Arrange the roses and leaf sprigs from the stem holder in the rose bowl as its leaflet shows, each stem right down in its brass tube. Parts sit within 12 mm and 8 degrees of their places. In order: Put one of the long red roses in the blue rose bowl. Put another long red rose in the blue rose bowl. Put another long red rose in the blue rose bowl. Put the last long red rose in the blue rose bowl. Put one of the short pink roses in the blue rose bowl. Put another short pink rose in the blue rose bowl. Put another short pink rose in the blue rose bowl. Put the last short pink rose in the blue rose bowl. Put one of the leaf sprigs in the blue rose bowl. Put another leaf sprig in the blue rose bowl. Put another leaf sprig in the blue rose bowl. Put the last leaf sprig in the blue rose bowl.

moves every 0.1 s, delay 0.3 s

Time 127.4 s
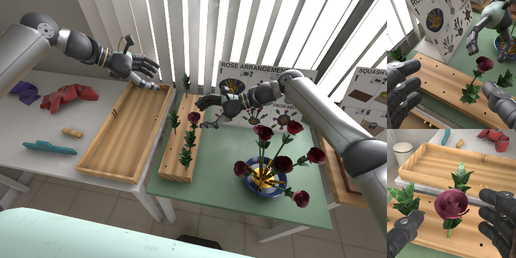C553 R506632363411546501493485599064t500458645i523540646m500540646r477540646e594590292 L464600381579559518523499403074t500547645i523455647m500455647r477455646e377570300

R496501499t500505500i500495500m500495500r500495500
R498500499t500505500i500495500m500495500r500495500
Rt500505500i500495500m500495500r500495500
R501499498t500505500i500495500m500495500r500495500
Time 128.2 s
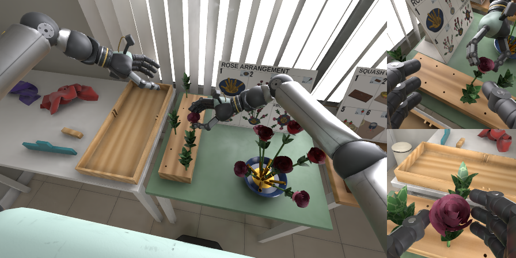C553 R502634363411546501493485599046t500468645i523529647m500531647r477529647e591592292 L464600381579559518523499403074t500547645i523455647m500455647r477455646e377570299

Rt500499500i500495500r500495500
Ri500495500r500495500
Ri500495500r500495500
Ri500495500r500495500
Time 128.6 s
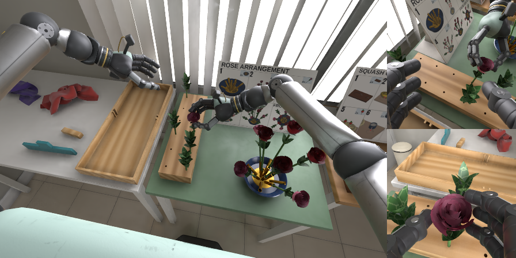C553 R502634363411546501493485599046t500469645i523522647m500534647r477522647e591592292 L464600381579559518523499403074t500547645i523455647m500455647r477455646e377570299

Ri500495500r500495500
Ri500495500r500495500
Ri500495500r500495500
Rt500503500i500499500m500499500r500499500
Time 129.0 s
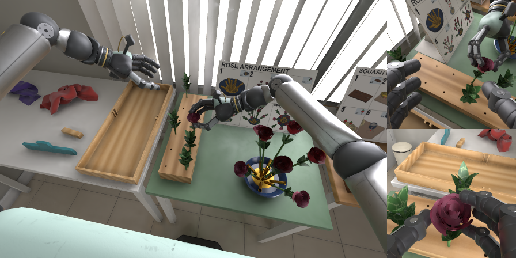C553 R502634363411546501493485599046t500469645i523518647m500533647r477518647e591592292 L464600381579559518523499403074t500547645i523455647m500455647r477455646e377570299

Rt500507499i500499499m500497500r500499499
Rt500510497i500497498m500495499r500497498
Ri500496498r500496498
Rt500509498i500495498m500494499r500494498
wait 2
R501495498m500495499r500495499
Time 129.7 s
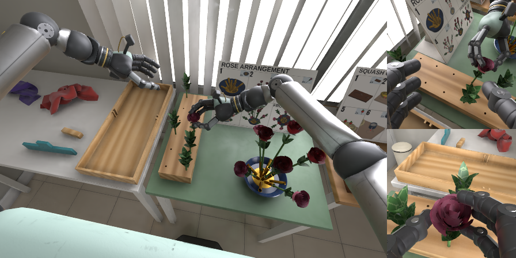C553 R502634363411546501493485599043t500471645i523515646m500532647r477516646e591592292 L464600381579559518523499403074t500547645i523455647m500455647r477455646e377570299

R501490498
R500484499
R500479499
R501475498
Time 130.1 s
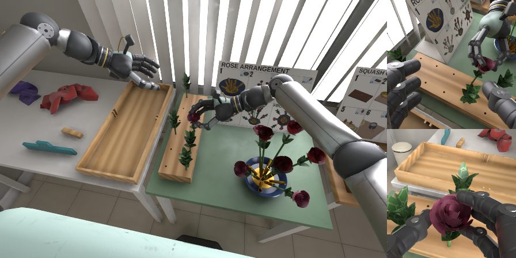C553 R502633363411546501493485599043t500471645i523515646m500532647r477515647e592591292 L464600381579559518523499403074t500547645i523455647m500455647r477455646e377570299

R501473498
R501473499
R501475499
R501479498
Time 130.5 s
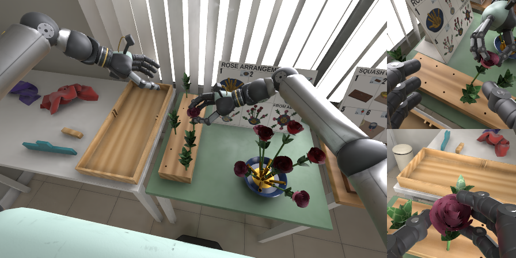C553 R502624363411546501493485599043t500471645i523515646m500532646r477515647e593589293 L464600381579559518523499403074t500547645i523455647m500455647r477455646e377570299

R500484498
R501491498500499501500
hold
hold
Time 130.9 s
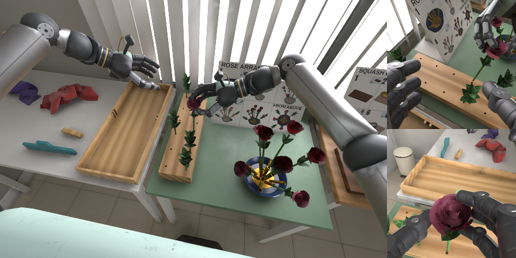C553 R502615363411546501493485599043t500471645i523515646m500531646r477515647e594586293 L464600381579559518523499403074t500547645i523455647m500455647r477455646e377570299

hold
R511497500499503501500
R523495502499505502500
R534495504498507503500
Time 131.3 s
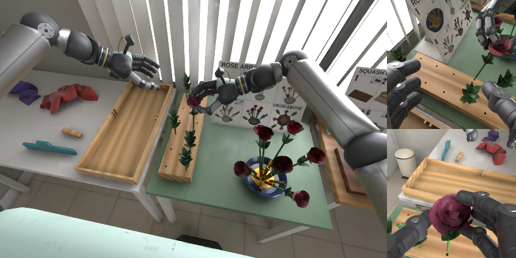C553 R502613363411545500492485599043t500471645i523515646m500531646r477515647e594586294 L464600381579559518523499403074t500547645i523455647m500455647r477455646e377570299

R541496505497509503500
R547497506496510504500
R550498507496511505500
R551499507496511505500e522499482
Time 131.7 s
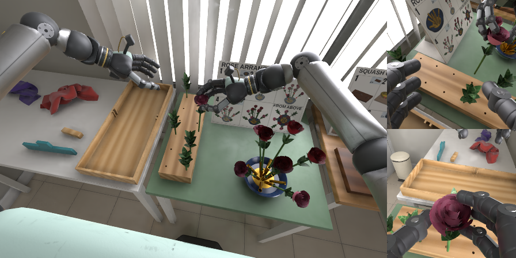C553 R510611364410543505500487599043t500471645i523515646m500531646r477515647e600587290 L464600381579559518523499403074t500547645i523455647m500455647r477455646e377570299

R551500507496511504500
R551500507496511504500
R550501505496511505500
R552501504496511505500
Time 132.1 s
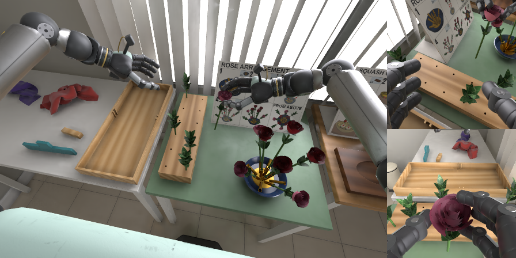C553 R534611369409537519518494598043t500471645i523515646m500531646r477515647e612588280 L463601381579559518523499403074t500547645i523455647m500455647r477455646e377570299

R552501503496511505500
R551501501496511505500
R551501497495511506500
R549501491495512506500
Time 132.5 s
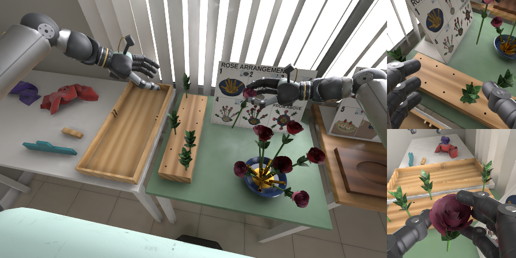C553 R557612372411533532535502594043t500471645i523515646m500531646r477515647e619588272 L463601381579559518523499403074t500547645i523455647m500455647r477455646e377570299

R549502486495513506500
R546504479494512506500
R541506472494512506500
R535509465494512506500e514510449
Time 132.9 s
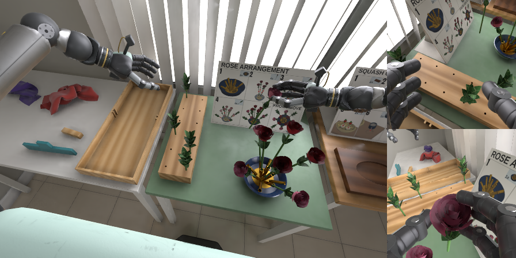C553 R579612370415528546550512586043t500471645i523515646m500531646r477515647e625590261 L463601381579559518523499403074t500547645i523455647m500455647r477455646e377570299

R531511459494512506500
R525512456495511505500
R521515455494510505500
R517516458494509505500
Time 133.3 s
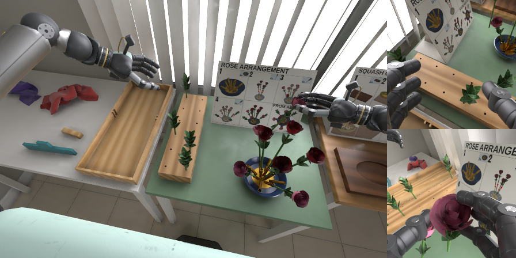C553 R597616358423526558563525573043t500471645i523515646m500532646r477515647e631594239 L463601381579559518523499403074t500547645i523455647m500455647r477455646e377570300

R513515462495509505500t500509498i500497500r500495498
R510512469496507504500
R508509477497505503500
R504504488498503502500
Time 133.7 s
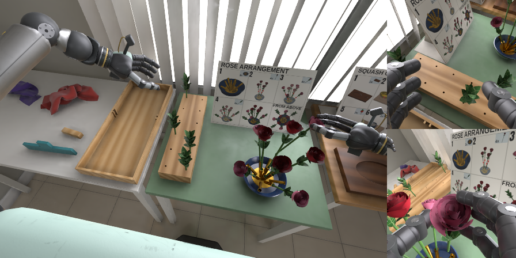C553 R606622340431526567572536560043t500471645i523515646m500532646r477515647e631596216 L463600381579559518523499403074t500547645i523455647m500455647r477455646e377570300

R501501496
hold
hold
hold
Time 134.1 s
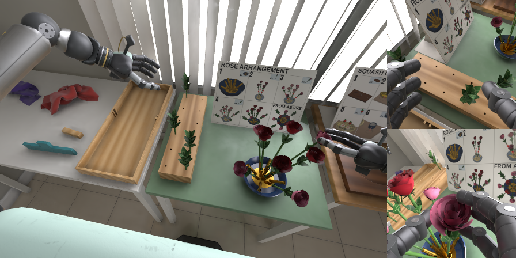C553 R609625332435526571574541553043t500471645i523515647m500532646r477514646e629598209 L463601381579559518523499403074t500547645i523455647m500455647r477455646e377570300

hold
R499499499
R498500499
hold
R499499499
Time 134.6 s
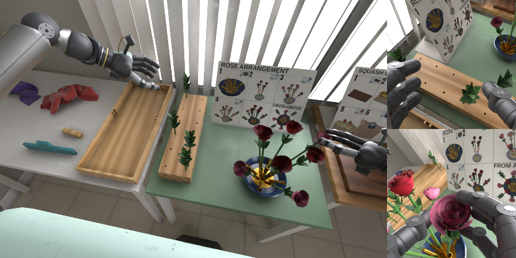C553 R609625332434526571574541553043t500471645i523515647m500532646r477514646e630598209 L463601381579559518523499403074t500547645i523455647m500455647r477455646e377570300

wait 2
R500499498501500500500
R502500496
R503501495502501500500
R503502495502502501500
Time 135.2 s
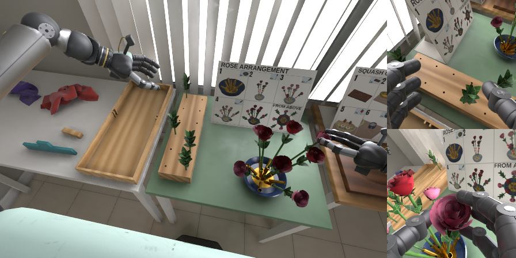C553 R609625332434526571574541554043t500471645i523515647m500532646r477514646e629598209 L463601381579559518523499403074t500547645i523455647m500455647r477455646e377570300

R503502494502502501500
R501502495
R498503498501500500500
R496503500
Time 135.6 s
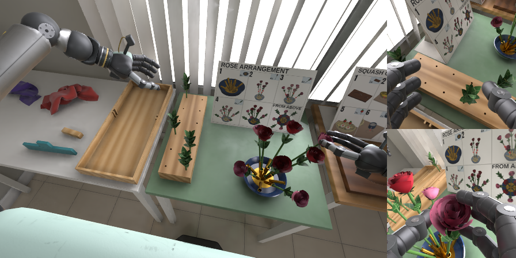C553 R610626330436524573575540553043t500471645i523515647m500532646r477514646e628599207 L463601381579559518523499403074t500547645i523455647m500455647r477455646e377570300

R496503499
R496503499i500496499r500496499
R496504499
R496504499
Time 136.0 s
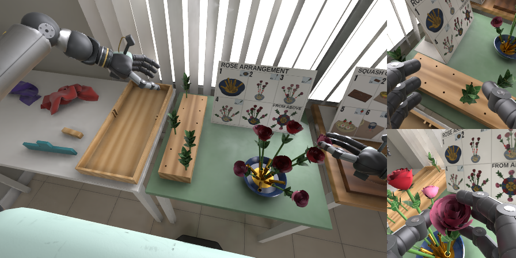C553 R609628330436523573575540553043t500471645i523515647m500532646r477514646e627600206 L463601381579559518523499403074t500547645i523455647m500455647r477455646e377570300

R497504498
R497503498
R497504498
R496504498
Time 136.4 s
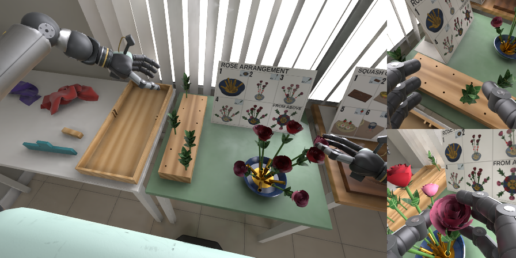C553 R608630330436523573575539553043t500471645i523515647m500532646r477514647e627601206 L463601381579559518523499403074t500547645i523455647m500455647r477455646e377570300

R496504498
R497504498
R497504498
R497504498
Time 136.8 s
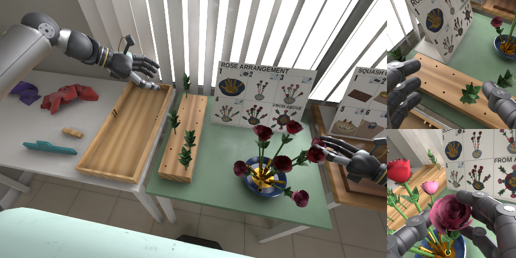C553 R607632330436523573575540553043t500471645i523515647m500532646r477514647e626602206 L463601381579559518523499403074t500547645i523455647m500455647r477455646e377570300

R496504498
R496504498
R496504498
R497504498
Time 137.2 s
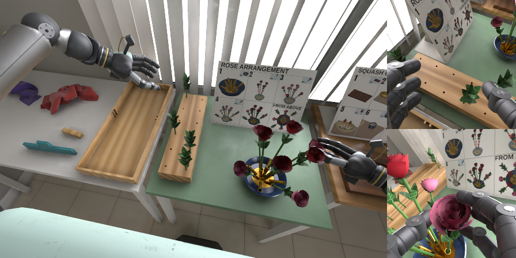C553 R605634329436523573575539553043t500471645i523515647m500532646r477514647e625603206 L463601381579559518523499403074t500547645i523455647m500455647r477455646e377570300

R497504498
R497504498
R497503498
R497503498
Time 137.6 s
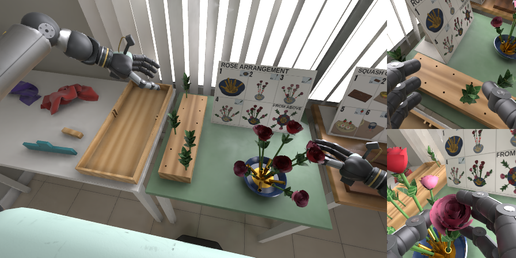C553 R604637329436523573575540553043t500471645i523515647m500532646r477514647e624604205 L463601381579559518523499403074t500547645i523455647m500455647r477455646e377570300

R496504498
R496504498
R497504498
R497504498
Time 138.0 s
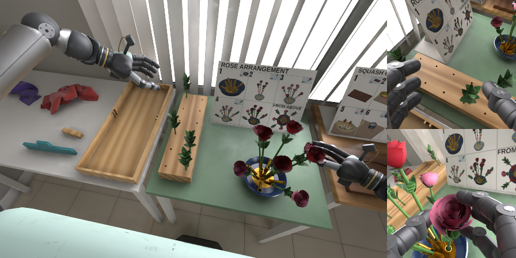C553 R603639329436523573575539553043t500471645i523515647m500532646r477514647e623605205 L463601381579559518523499403074t500547645i523455647m500455647r477455646e377570300

R500499499
hold
hold
hold
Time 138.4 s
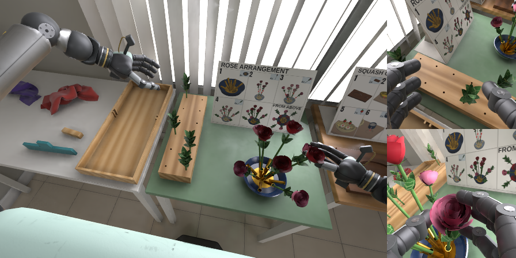C553 R602640329436523573575539553043t500471645i523515647m500532646r477514647e623605205 L463601381579559518523500403074t500547645i523455647m500455647r477455646e377570300

Ri500495498
hold
Rt500508498i500496498
Rt500504499i500498499m500498500r500498499
Rt500499500i500500501m500501500r500501500
Ri500501500
Rt500499500i500501500m500501500r500501500
Rt500499500i500501500m500501500r500501500
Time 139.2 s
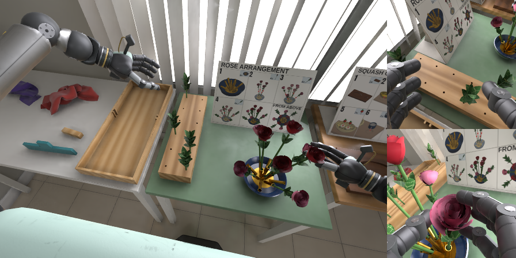C553 R602639328436523573575539553045t500470645i523515647m500533647r477515647e623605205 L463601381579559518523499403074t500547645i523455647m500455647r477455646e377570300

Rt500498500i500503500m500502500r500502500
Rt500494500i500508500m500506500r500508500
Rt500491500i500515499m500508500r500515499
Rt500489500i500522499m500511500r500519500
Rt500488500i500520499m500511500r500522499
Rt500488500i500516500m500512500r500517500
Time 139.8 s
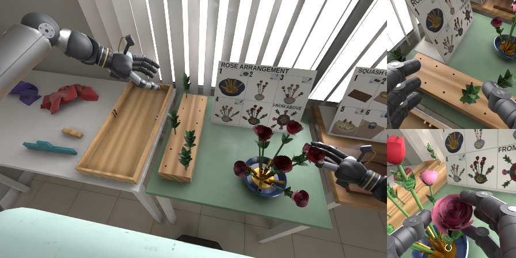C553 R602639328436523573575539553052t500466645i523521647m500537647r477520647e623605205 L463601381579559518523499403074t500547645i523455647m500455647r477455646e377570300

Rt500492500m500507500
Rt500496500
Rt500499500i500501500m500499500r500501500
R502498495t500501500
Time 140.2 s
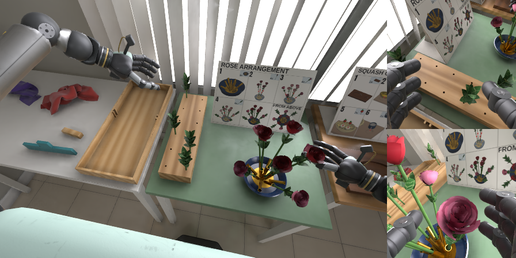C553 R602639328436523573575539553081t500453645i523544646m500551647r477544646e623605205 L463601381579559518523499403074t500547645i523455647m500455647r477455646e377570300

R507496491t500502500m500497500
R513495485
R517493480t500501500m500497500
R517483486501499498500m500497500
R514471499503499495500m500497500
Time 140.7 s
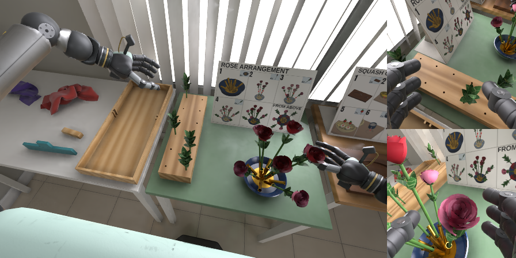C553 R605638326436523573575539553079t500453645i523545647m500549647r477545646e624603202 L464601381579559518523499403074t500547645i523455647m500455647r477455646e377570300

R507461512503499494500
R499456520503498495500
R489456524503498495500m500499500
R480459524502499496500
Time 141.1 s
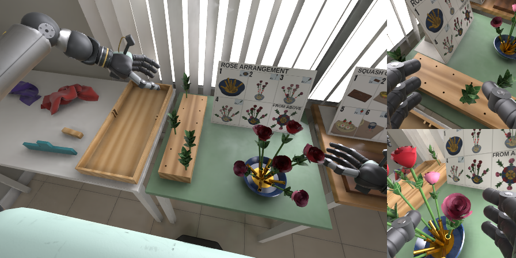C553 R611630323436524573576535555076t500453645i523545647m500546647r477545646e627598201 L463600381579559518523500403074t500547645i523455647m500455647r477455646e377570301

R472462523502499496500e506497517
R466466521503499497500e505498518
R461473518502499497500
R457477517502500497500
